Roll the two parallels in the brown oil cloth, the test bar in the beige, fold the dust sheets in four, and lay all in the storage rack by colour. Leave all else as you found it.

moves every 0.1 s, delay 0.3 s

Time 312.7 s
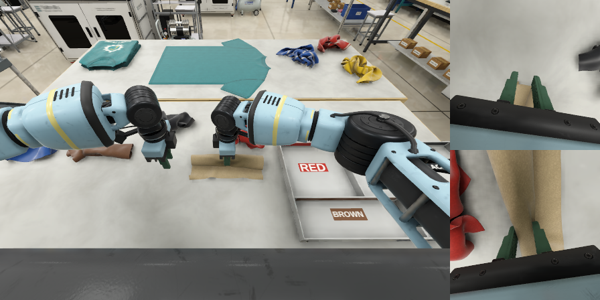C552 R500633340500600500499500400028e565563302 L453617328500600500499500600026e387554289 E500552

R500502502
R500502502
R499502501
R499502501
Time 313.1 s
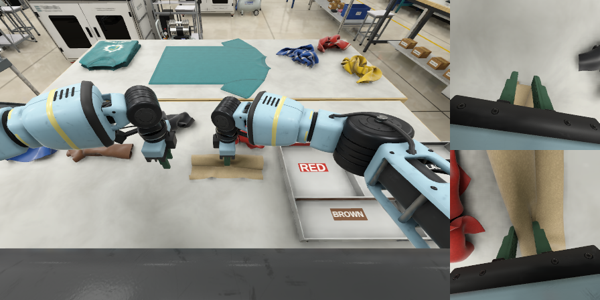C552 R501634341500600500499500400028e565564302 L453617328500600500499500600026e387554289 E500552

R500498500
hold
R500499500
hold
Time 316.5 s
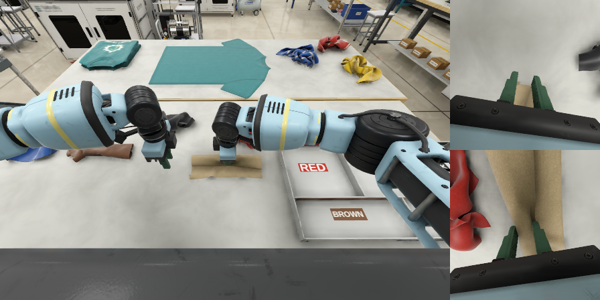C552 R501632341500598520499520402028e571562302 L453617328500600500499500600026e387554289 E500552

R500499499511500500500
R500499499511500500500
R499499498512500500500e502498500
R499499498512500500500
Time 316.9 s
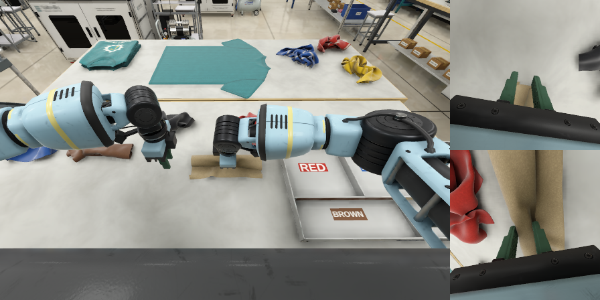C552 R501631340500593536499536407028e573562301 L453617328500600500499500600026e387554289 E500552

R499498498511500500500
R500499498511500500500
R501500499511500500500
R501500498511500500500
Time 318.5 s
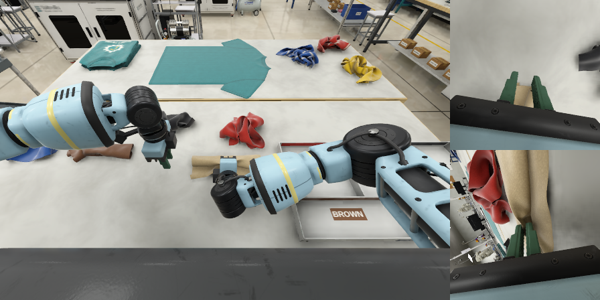C552 R501631337500553585499585447007e571570299 L453617328500600500499500600026e387554289 E500552

hold
R500500500500500500514
R500500500500500500512
hold
hold
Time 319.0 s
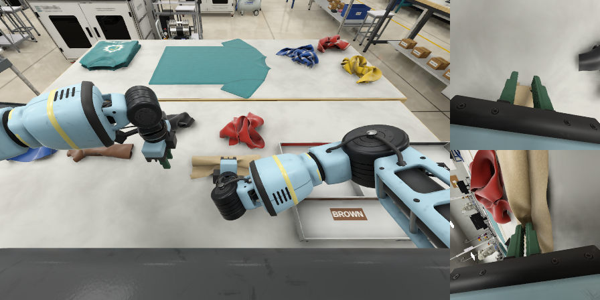C552 R501631337500552585499585448012e570570299 L453617328500600500499500600026e387554289 E500552

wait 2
R500498498499500499500
R501496496497500499506
R501493495495500500500
R501491495493500500507
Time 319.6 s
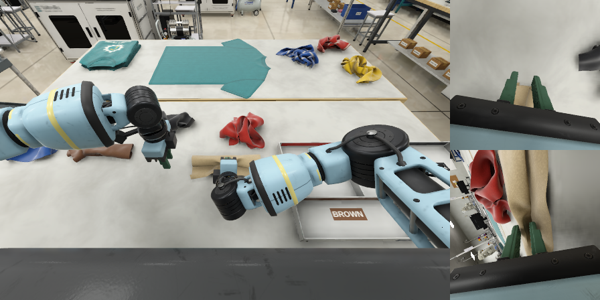C552 R501631337500553585499585447018e570570299 L453617328500600500499500600026e387554289 E500552

R500490496488500500500
R499491498483500500506
R500491502481500500500
R501492504480500500506
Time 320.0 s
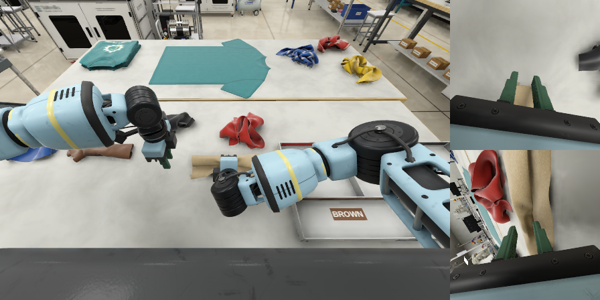C552 R501627335500563578500578437030e573567300 L453617328500600500499500600026e387554289 E500552

R500493504480500500500e504484503
R500496504480500500504
R499498504481500500500
R499501503481500500504
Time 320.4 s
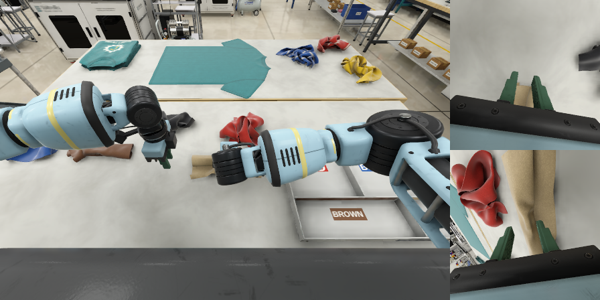C552 R501624336500583556500556417042e576560301 L453617328500600500499500600026e387554289 E500552

R499502503480500500500
R500502504480500500505
R500502505481500500500
R501502505482500500500
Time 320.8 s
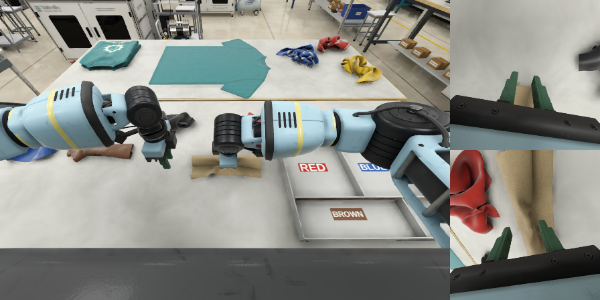C552 R501624338500595530500530405050e574558302 L453617328500600500499500600026e387554289 E500552

R501501504486500500500
R500500503491500500500
R500500501495500500500
R500500500498500500504
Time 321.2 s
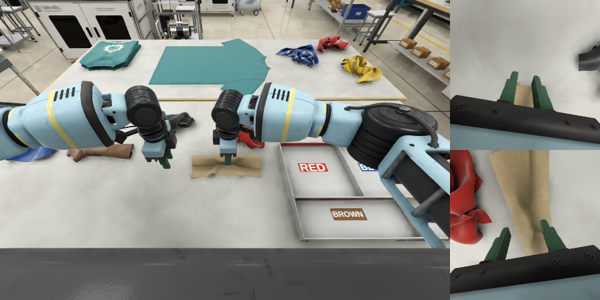C552 R501624339500600504500504400055e569559302 L453617328500600500499500600026e387554289 E500552

hold
hold
R501500500501500500497
hold
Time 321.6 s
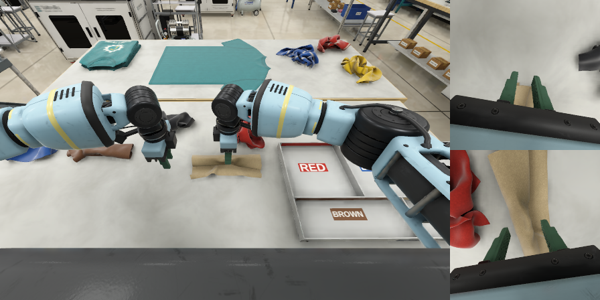C552 R501624340500600499500499400059e567560302 L453617328500600500499500600026e387554289 E500552

hold
hold
R499503502
R498507505500500500492
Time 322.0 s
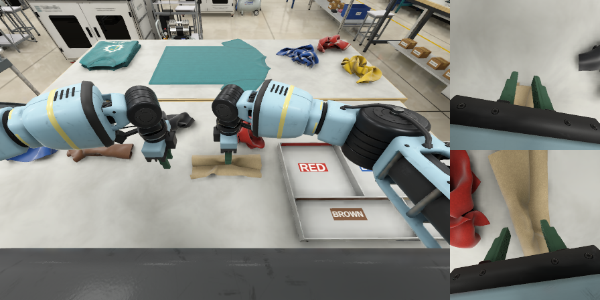C552 R501624340500600500500500400056e568560302 L453617328500600500499500600026e387554289 E500552

R498511506
R498513506
R498512504
R499511502
R500510500
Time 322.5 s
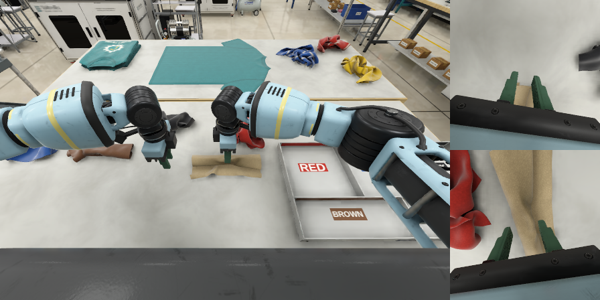C552 R501628342500600500500500400048e565562302 L453617328500600500499500600026e387554289 E500552

R501509499
R500506500
R500503500e499498501
hold
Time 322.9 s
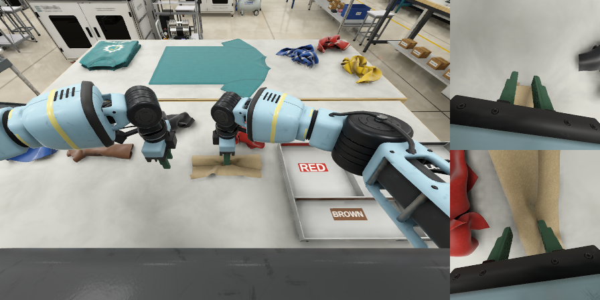C552 R500632342500600500500500400048e564564302 L453617328500600500499500600026e387554289 E500552

hold
R500501499
hold
hold
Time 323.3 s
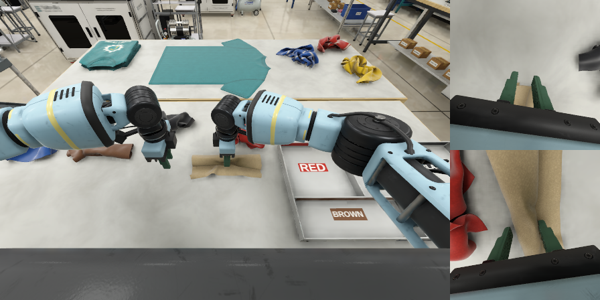C552 R500634342500600500500500400048e564564302 L453617328500600500499500600026e387554289 E500552

hold
R500500500500500500496
hold
R500500500500500500490
hold
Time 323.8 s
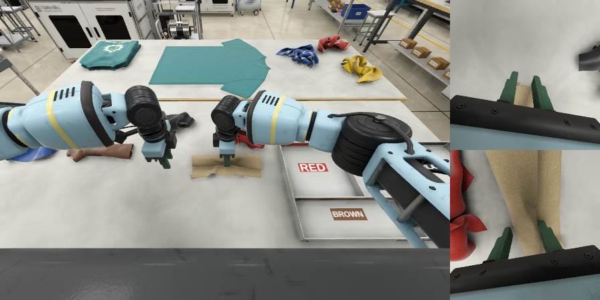C552 R500634342500600500500500400048e564564302 L453617328500600500499500600026e387554289 E500552

hold
hold
R500500500500500500490
hold
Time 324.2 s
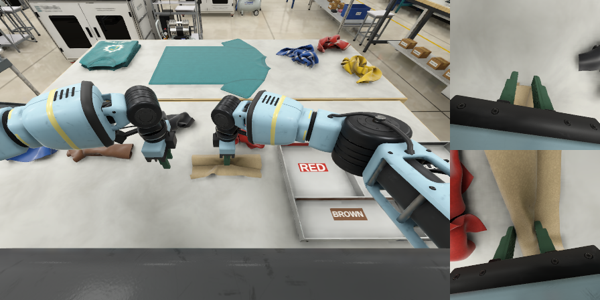C552 R500634342500600500500500400035e564564302 L453617328500600500499500600026e387554289 E500552

hold
hold
R500500501500500500493
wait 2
R500500500500500500504
hold
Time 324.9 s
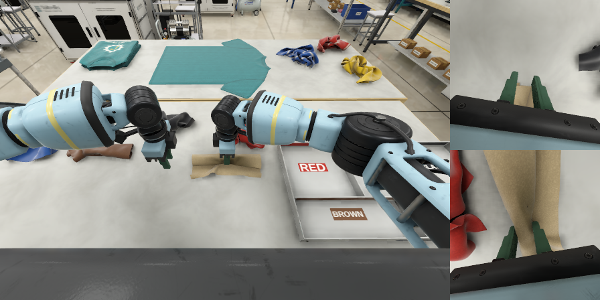C552 R500634342500600500500500400027e564564302 L453617328500600500499500600026e387554289 E500552

hold
hold
hold
R500500500500500500490
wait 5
R500500500502500500500
R501500499505500500500
R501499499508500500500
R500498500511500500500
R499498500512500500500
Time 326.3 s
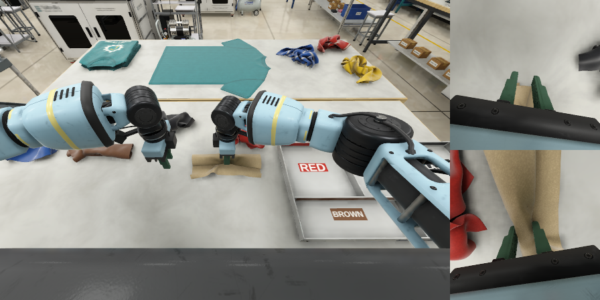C552 R500634342500600504500504400027e566564302 L453617328500600500499500600026e387554289 E500552

R499498499513500500500
R499498499513500500500
R500498499512500500500
R500498500512500500500
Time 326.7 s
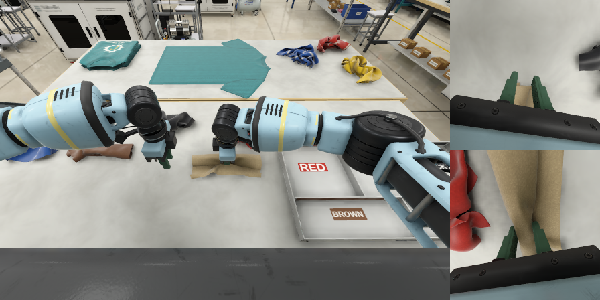C552 R500633342500598522500522402027e570563301 L453617328500600500499500600026e387554289 E500552

R500498500513500500500
R500498499513500500500e503498500
R500498499512500500500
R500498500509500500500
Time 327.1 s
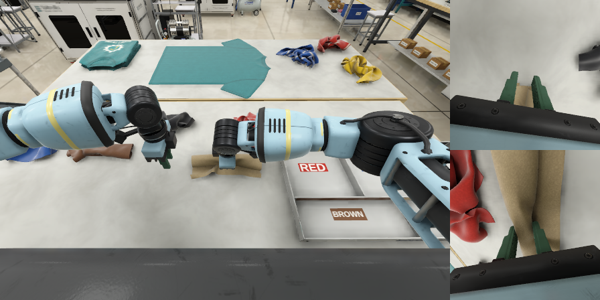C552 R500632341500592540500540408027e573563301 L453617328500600500499500600026e387554289 E500552

R500498499506501500500
hold
R500499500501500500500
hold
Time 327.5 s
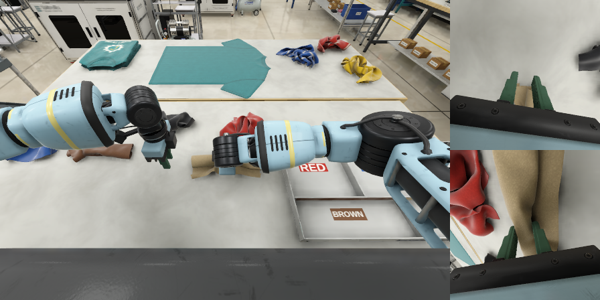C552 R500632341500585552499552415027e573563301 L453617328500600500499500600026e387554289 E500552

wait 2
R500498499503500500500
R500498498506500500500
R500498497510500500500
R500498498513500500500
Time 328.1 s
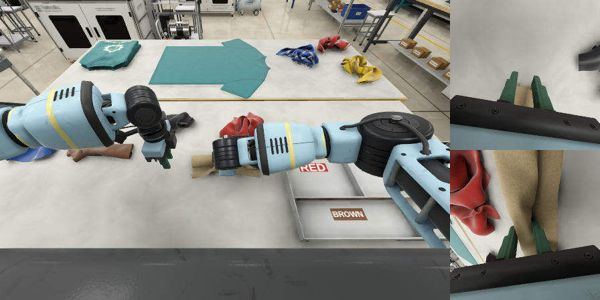C552 R500632341500585553499553415027e573563301 L453617328500600500499500600026e387554289 E500552

R499498498511500500500
R500498498508500500500
hold
hold
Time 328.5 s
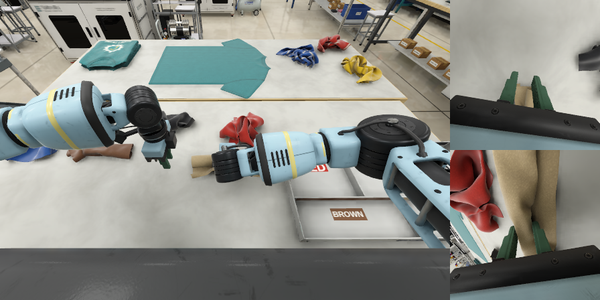C552 R500632340500575566500566425027e573566300 L453617328500600500499500600026e387554289 E500552

hold
hold
R499498499499500500514
R499498498496500500506
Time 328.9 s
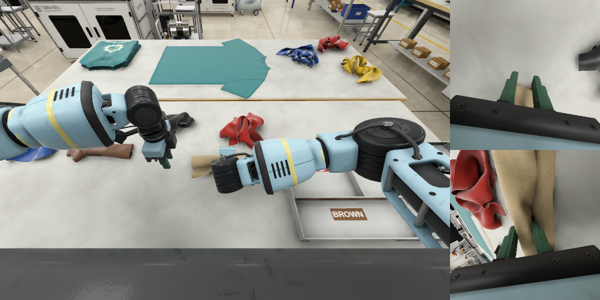C552 R500632340500572569500569428027e573566300 L453617328500600500499500600026e387554289 E500552

R500500495492500500500
R501501495489500499500e502492502
R501499495488500500505
R500499494488500500510
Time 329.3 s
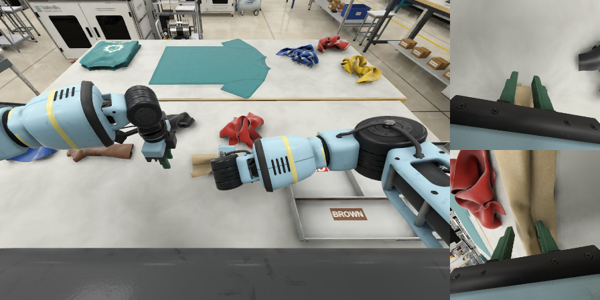C552 R500631339500576565500565424033e573565301 L453617328500600500499500600026e387554289 E500552

R501499493488500500500
R501498492488500500506
R500498491488500500500
R500498491488500500505
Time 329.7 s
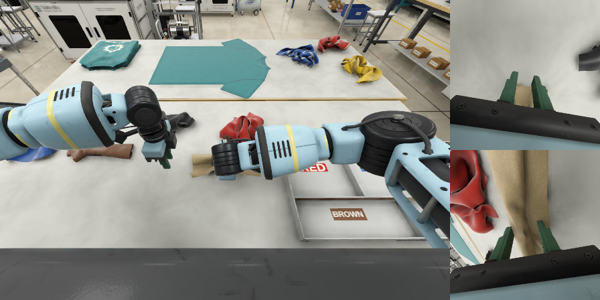C552 R500630337500586550500550414043e574562301 L453617328500600500499500600026e387554289 E500552

R499498490489500500500
R499499490491500500504
R499499489492500500500
R500499490494500500500
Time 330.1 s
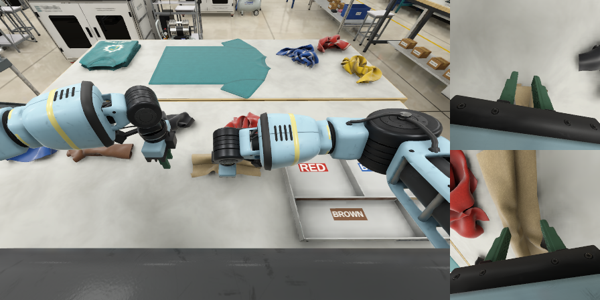C552 R500630333500594534500534406054e574561301 L453617328500600500499500600026e387554289 E500552

R500500492496500500500
R500500494
hold
R500500500500500500505
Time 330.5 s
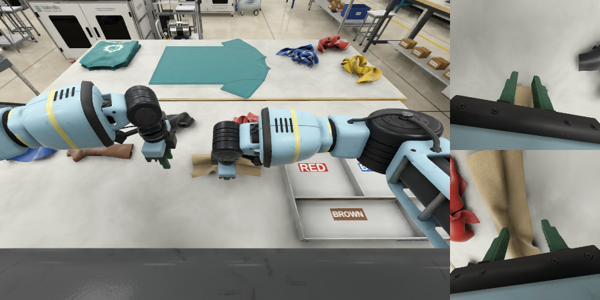C552 R500629328500597526499526403058e574562301 L453617328500600500499500600026e387554289 E500552

hold
R500500500500500500497
hold
hold
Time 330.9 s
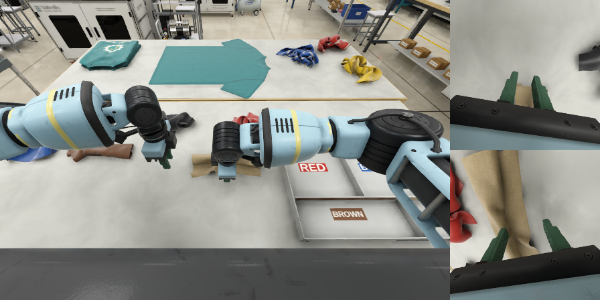C552 R500629328500597525500525403063e575562301 L453617328500600500499500600026e387554289 E500552

hold
R501496503498500502500
R503492506496499504496
R506489511493498507500e515493498
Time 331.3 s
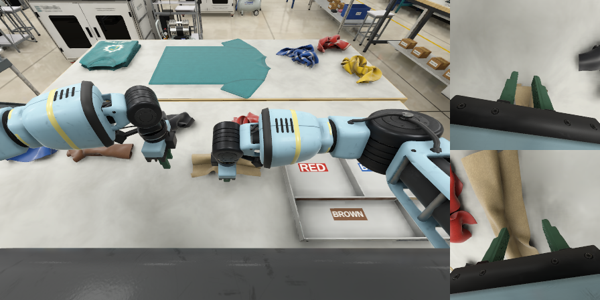C552 R500629328500597525500525403061e575562301 L453617328500600500499500600026e387554289 E500552

R508489515491498510500
R508493520491498511500
R509500523491498511496
R508503525492499511500
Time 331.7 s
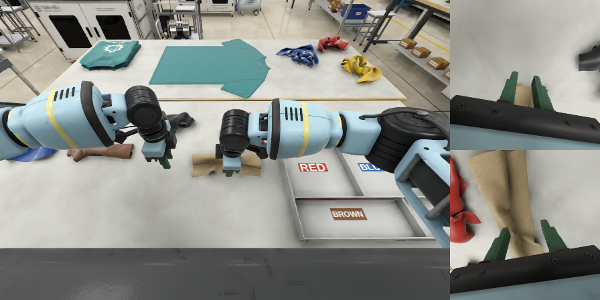C552 R502625332490598516500516401057e580560300 L453617328500600500499500600026e387554289 E500552

R506505522493500511500
R503507513494500508500
R501507506496500505500
R499508501
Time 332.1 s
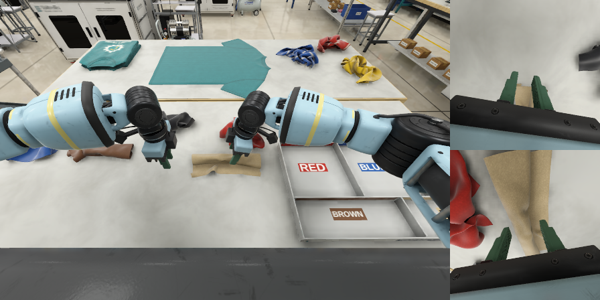C552 R505626342474596503500503400053e584564298 L453617328500600500499500600026e387554289 E500552

R498509501
R496511501
R495512501
R495510500
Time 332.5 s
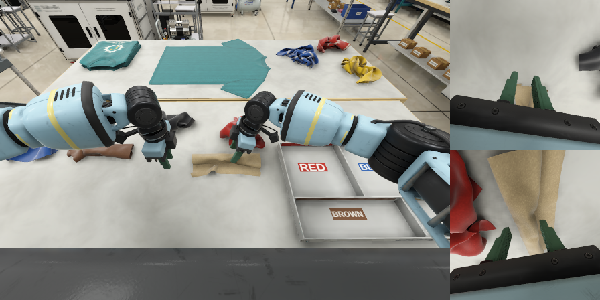C552 R505630344469595500500500400053e583567298 L453617328500600500499500600026e387554289 E500552

R497506499
R499503500
hold
hold
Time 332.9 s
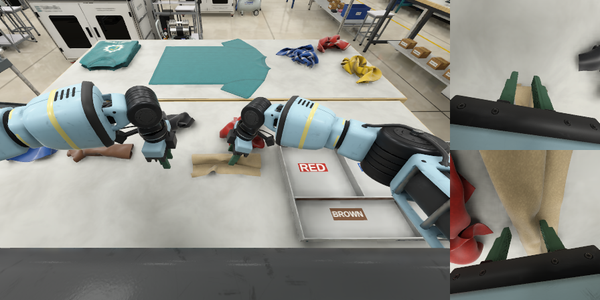C552 R504634344469595500500500400053e581569298 L453617328500600500499500600026e387554289 E500552

hold
R500500500500500500495
hold
hold
hold
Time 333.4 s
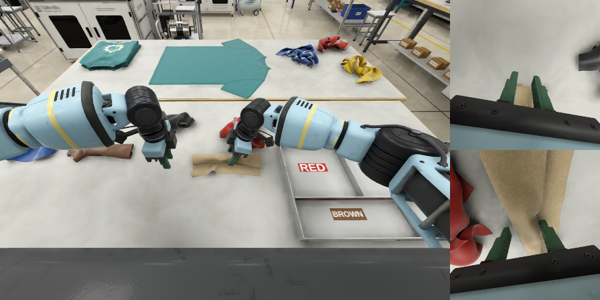C552 R503634344469595500500500400048e581569298 L453617328500600500499500600026e387554289 E500552

R500500500500500500490
hold
hold
R500500500500500500497
hold
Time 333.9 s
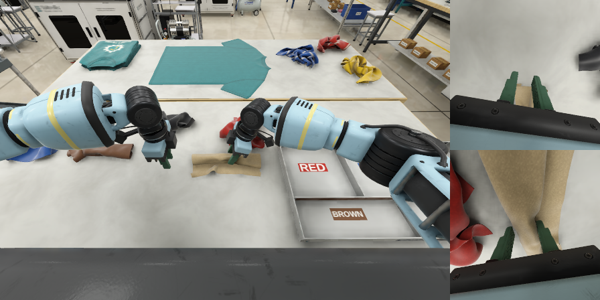C552 R503634344469595500500500400038e581569298 L453617328500600500499500600026e387554289 E500552

hold
R500500500500500500490
R500500500500500500490
hold
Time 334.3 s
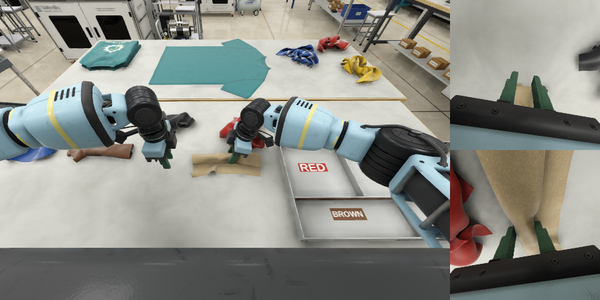C552 R503634344469595500500500400035e581569298 L453617328500600500499500600026e387554289 E500552

hold
R500501500500500500492
hold
hold
R501500500500500500504
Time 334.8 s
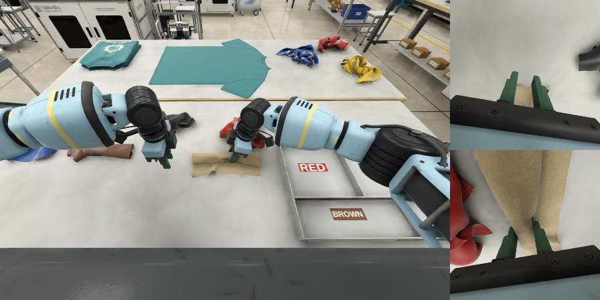C552 R503634344469595500500500400029e581569298 L453617328500600500499500600026e387554289 E500552

hold
hold
hold
hold
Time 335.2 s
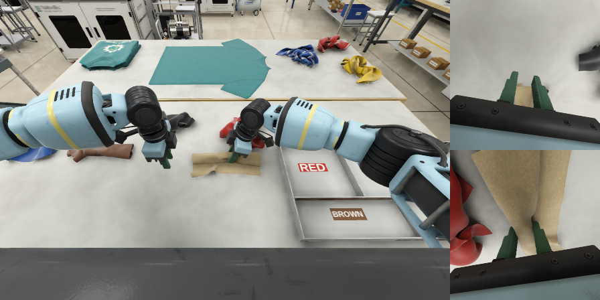C552 R503634344469595500500500400028e581569298 L453617328500600500499500600026e387554289 E500552

R500500500500500499490
hold
hold
hold
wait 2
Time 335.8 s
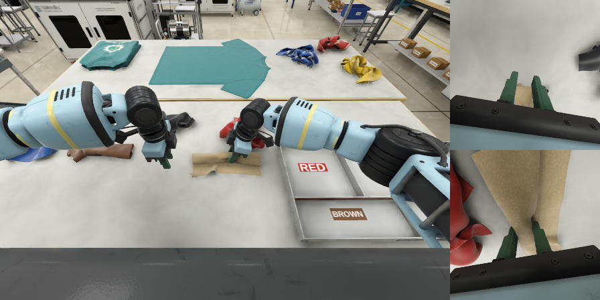C552 R503634344470595500500500400027e581569298 L453617328500600500499500600026e387554289 E500552

R500497500501500500500 L501499500
R500493499503500500500 L502498499
R500488498506500501500e510491501 L503495498
R499483498509499501500 L503492497500500500503
R499481497512499501500 L505489499499500498500
R500480496514500501500 L507486501498500497503
R501481494515500500500 L509481502498500496500
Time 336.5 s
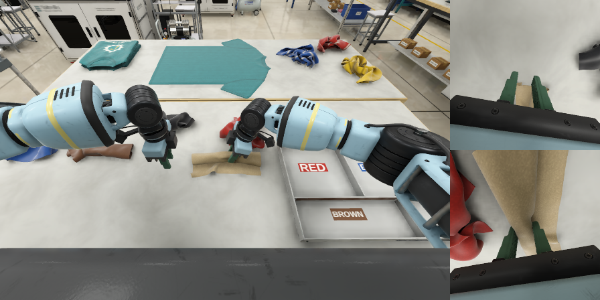C552 R503631343470595507500507400027e584566297 L454616327500600500499500600026e387553289 E500552

R501482493516500500500 L510476502498500495504
R499483493516500501500 L512475503498500495500
R498484492516500501500 L514477503497500496503
R498486492516500500500 L515480504497500496500
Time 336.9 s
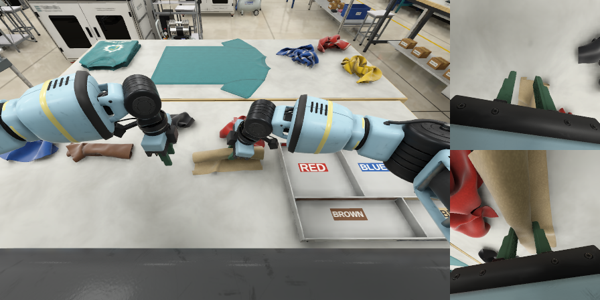C552 R504623341470591527500528404027e591563296 L457609327505600497499503600036e388551290 E500552

R499488492516500500500 L516483504498500495500
R499489493516499500500 L515489503498500495500
R499490494517499500500e503505497 L514494502498500495504
R500491495517500501500e502507497 L515496502498499495500
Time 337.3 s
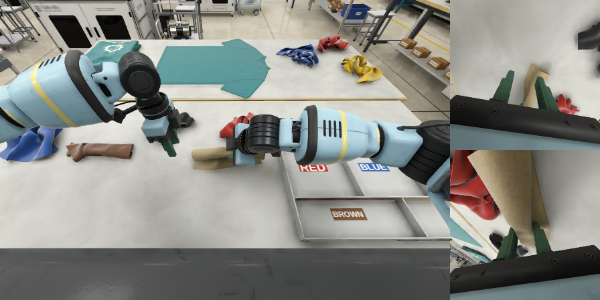C552 R503617338469582548500551414027e595564294 L464599329512599493500507600039e392548293 E500552

R500490495517500501500e501509497 L516496502498499495500e508499504
R500490495517500500500 L518496502498499494500
R500489496517500500500 L519495502498500494503
R500491495516500500500 L518498501498500495500
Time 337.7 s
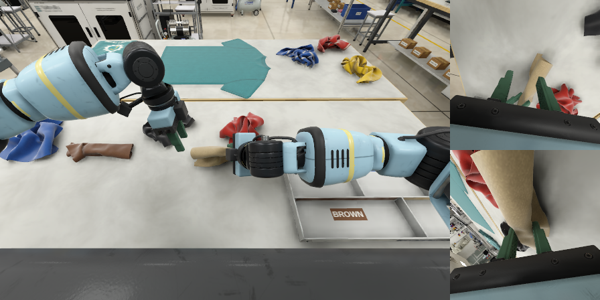C552 R503613336469567567500571429027e596567293 L470596330519598490500510600043e395549294 E500552

R499490496517500500500 L519498502498499495500
R499491496517500501500 L520498502498499495500
R499491497517500501500e496510497 L521498502498499495503
R500492496517500500500e496508498 L522498503498499495500
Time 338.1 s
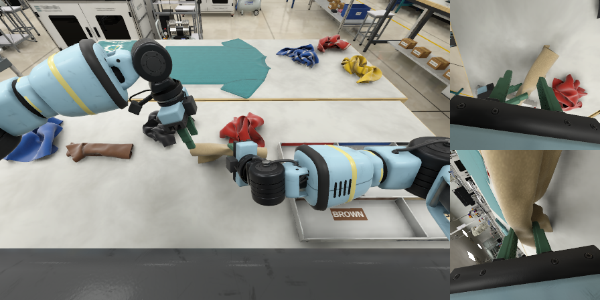C552 R503609334469549582501586449027e595572291 L478594331527595488500513599046e399550297 E500552

R500492496516500500500 L522498503498500495500
R500495497513500501500 L517499502498500496500
R500496498509500501500 L511500501499500497500
R500498498505500500500 L506500500
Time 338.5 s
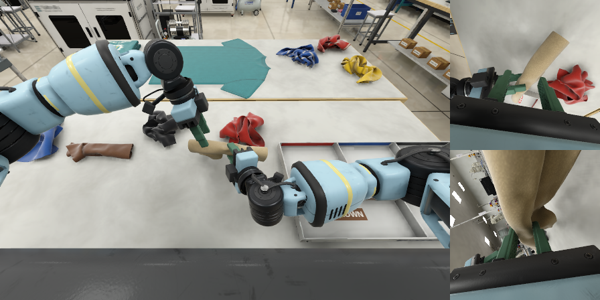C552 R502606332469527591501596472027e594576290 L487594332534593485500516599049e405552299 E500552

L502500499500500499504
hold
L499500500500499500497
hold
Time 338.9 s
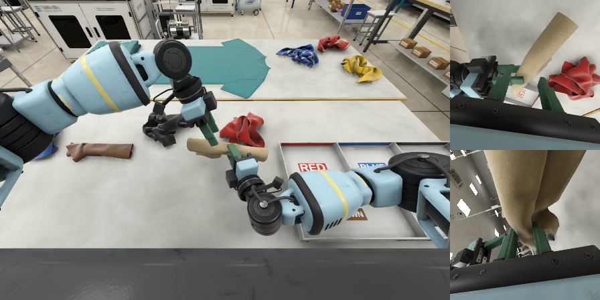C552 R502605331469517594501598482027e594578289 L492593332538591483501518598051e407553300 E500552

hold
R500498500
hold
hold
